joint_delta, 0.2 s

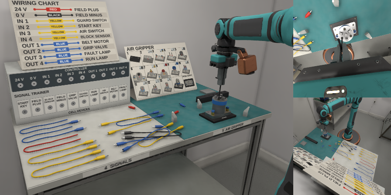R joints 1 -8 105 0 84 161, 572 -8 173, -1 -1 -100, 32 -95 0, 4. Base. Camera -397 497 485, 92 -17 -35, -17 -98 2

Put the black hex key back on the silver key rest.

R501504484500516446496
